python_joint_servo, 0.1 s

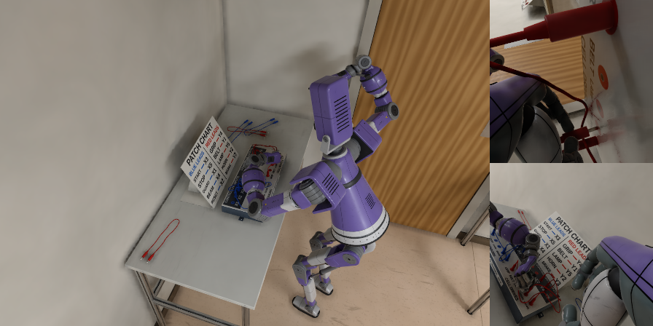R joints 144 103 -70 105 134 -96 -29, 288 -385 418, 16 22 -96, 59 76 27, 11, tips 17 28 106, 18 65 108, 6 44 74, -10 40 66. L joints 65 17 -53 88 104 -58 -139, 455 -149 87, 41 -82 -40, 88 47 -4, 1, tips 17 -34 106, 19 -55 108, 6 -45 64, -10 -43 57. Torso joints 444. Base. Camera -290 1122 1466, 43 -57 -70, -80 -60 -1
right.servo_j([2.519, 1.789, -1.217, 1.834, 2.344, -1.681, -0.503])
right.gripper.move(0.011)
right.move_thumb(0.017, 0.028, 0.106)
right.move_index(0.018, 0.065, 0.108)
right.move_middle(0.006, 0.044, 0.074)
right.move_ring(-0.010, 0.040, 0.066)
left.servo_j([1.129, 0.298, -0.932, 1.530, 1.813, -1.018, -2.429])
left.gripper.move(0.001)
left.move_thumb(0.017, -0.034, 0.106)
left.move_index(0.019, -0.055, 0.108)
left.move_middle(0.006, -0.045, 0.064)
left.move_ring(-0.010, -0.043, 0.057)
torso.move(0.444)
base.move(0.000, 0.000, 0.000)

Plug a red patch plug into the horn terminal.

right.servo_j([2.520, 1.788, -1.216, 1.834, 2.344, -1.680, -0.501])
right.move_thumb(0.018, 0.027, 0.107)
right.move_index(0.017, 0.065, 0.107)
left.servo_j([1.128, 0.300, -0.931, 1.531, 1.814, -1.019, -2.431])
left.gripper.move(0.000)
left.move_thumb(0.018, -0.037, 0.104)
left.move_index(0.020, -0.050, 0.105)
left.move_ring(-0.010, -0.043, 0.058)
